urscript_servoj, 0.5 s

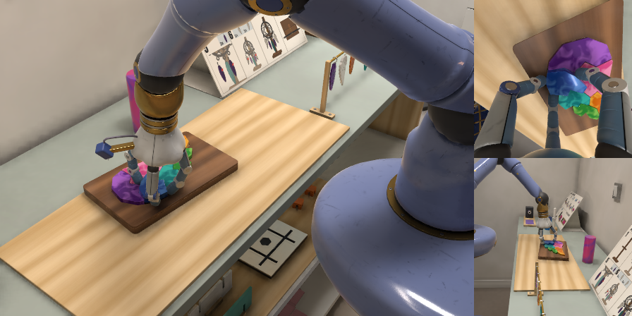R joints -59 51 -50 111 60 40 33, 498 151 46, 13 0 -99, 50 -86 6, 45, tips 0 -21 147, 41 24 146, -20 12 147. Torso joints 530. Base. Camera -28 638 640, 47 -65 -60, -81 -59 0
servoj([-1.0255, 0.8856, -0.8723, 1.9411, 1.0499, 0.6898, 0.5689])
rq_move(174)
set_thumb([0.000, -0.021, 0.147])
set_index([0.041, 0.024, 0.146])
set_middle([-0.020, 0.012, 0.147])
set_torso([0.530])
set_base([0.000, 0.000, 0.0000])

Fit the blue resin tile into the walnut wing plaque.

rq_move(135)
set_thumb([0.000, -0.031, 0.147])
set_index([0.050, 0.029, 0.146])
set_middle([-0.027, 0.016, 0.147])
